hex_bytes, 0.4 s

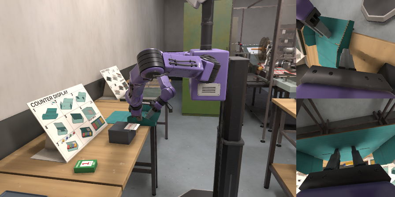R -12 473 1259, -64 76 10, -15 0 -99, 37. L -63 436 1118, 9 82 57, -18 57 -80, 0. Base. Camera 1374, -1 27 96, 100 3 0

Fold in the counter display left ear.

8008008008008008009CC7A38307F474081B7F4FFF800800800
